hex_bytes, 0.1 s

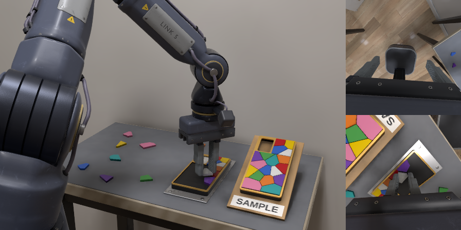R 70 401 789, 0 100 -1, -91 0 -42, 21. L -512 186 798, 0 100 0, 93 0 37, 110. Base. Camera 437, 0 33 94, 100 0 0

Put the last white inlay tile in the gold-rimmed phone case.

7FE808813800800800DAB800800800800800800000800800800
